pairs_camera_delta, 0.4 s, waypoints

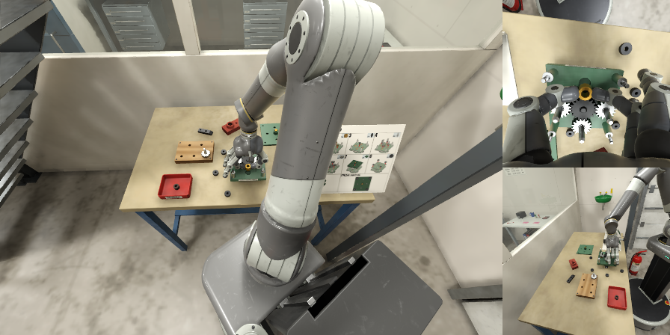R -15 1 854, -3 68 73, -100 4 -8, 18, tips 0 -23 157, 30 95 177, 0 18 160, -30 94 176. Base. Head -36 55. Camera 795, 0 -57 -82

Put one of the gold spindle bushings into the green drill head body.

position x=+0 y=+12 z=+18 rotation rx=-0.1 ry=+0.1 rz=+0.0 grip=-14 thumb thumb_x=+0 thumb_y=+7 thumb_z=-3 index index_x=+0 index_y=+0 index_z=+0 middle middle_x=+0 middle_y=-11 middle_z=-5 ring ring_x=+0 ring_y=+0 ring_z=+0 | base forward=+0 left=+0 turn_left=+0.0
